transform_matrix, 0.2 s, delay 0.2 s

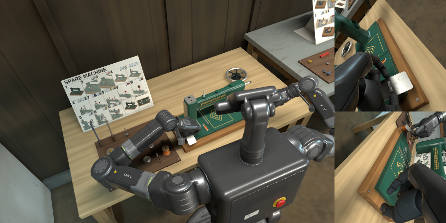R 364 -364 107, 50 3 -86, -5 100 0, 10, tips 15 29 124, 15 64 125, 6 43 75, -10 40 66, -22 39 59. L 381 43 78, 12 -2 -99, -5 100 -2, 21, tips 17 -21 107, 17 -70 108, 6 -45 64, -10 -42 57, -21 -41 52. Base. Camera -245 318 1036, 64 -18 -75, -36 -93 -8
right matrix: -0.864 -0.049 0.502 0.364 -0.040 0.999 0.028 -0.364 -0.502 0.004 -0.865 0.107; gripper: 0.010; thumb: 0.015 0.029 0.124; index: 0.015 0.064 0.125; middle: 0.006 0.043 0.075; ring: -0.010 0.040 0.066; little: -0.022 0.039 0.059
left matrix: -0.991 -0.051 0.123 0.381 -0.053 0.998 -0.019 0.043 -0.121 -0.025 -0.992 0.078; gripper: 0.021; thumb: 0.017 -0.021 0.107; index: 0.017 -0.070 0.108; middle: 0.006 -0.045 0.064; ring: -0.010 -0.042 0.057; little: -0.021 -0.041 0.052
base: 0.000 0.000 0.000

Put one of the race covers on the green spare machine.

right matrix: -0.864 -0.049 0.502 0.364 -0.040 0.999 0.029 -0.365 -0.503 0.005 -0.864 0.107; thumb: 0.015 0.030 0.124; index: 0.015 0.065 0.126; ring: -0.010 0.040 0.065
left matrix: -0.987 -0.050 0.151 0.383 -0.053 0.998 -0.020 -0.022 -0.150 -0.028 -0.988 0.075; gripper: 0.006; thumb: 0.017 -0.025 0.105; index: 0.017 -0.064 0.106; ring: -0.010 -0.043 0.057
